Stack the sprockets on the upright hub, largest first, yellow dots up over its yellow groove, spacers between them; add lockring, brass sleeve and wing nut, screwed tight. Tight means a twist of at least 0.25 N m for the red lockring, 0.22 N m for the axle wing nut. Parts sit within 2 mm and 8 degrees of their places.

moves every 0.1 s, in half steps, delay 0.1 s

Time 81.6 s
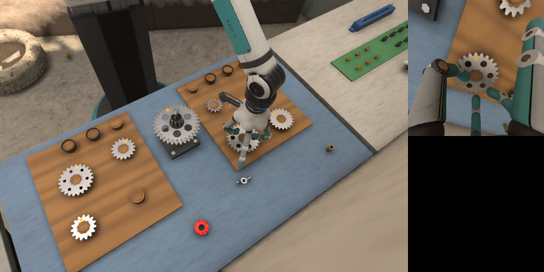C562 R539682350500600500600500509042t500471633i613464629m517524632r483524633l387463629e481553402

hold
Rm500500501
Rt500493506i496501503m504506506r496506506l504501503
Rt500479513i488504510m515521515r485521515l512504510
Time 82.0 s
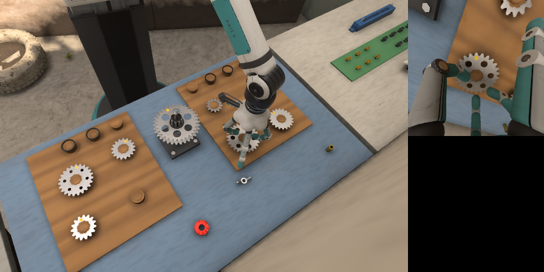C562 R538682350500600500600500509043t500471633i613464629m517524633r483524633l387463629e480553402

Rt500454515i479506514m526535515r475535515l521507514
Rt500453508i478507513m530541507r470541507l522507513
Rt500464500i483505508m520527500r480528500l517505508
Rt500481497i492503504m512516497r488516497l508503504
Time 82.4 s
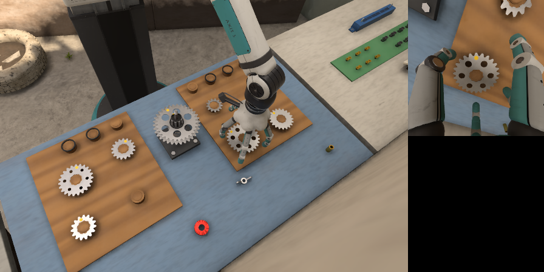C562 R539682350500600500600500509138t500423649i591470644m545563649r455563649l409470644e480553402

Rl503501502
hold
hold
R499504502t500504500i498501500m499499500r501499500l502501500
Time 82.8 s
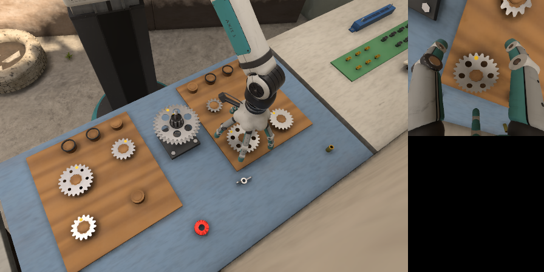C562 R539682350500600500600500509158t500410647i586472647m553572647r447572647l414472646e480553402

R499510502t500508500i494502500m497496500r503496500l506502500
R499514502t500510500i492502500m495493500r505493500l508503500
R499512502500502500500t500510500i491503500m494492500r506492500l509503500
R499514502t500508500i490503500m494492500r506492500l510503500
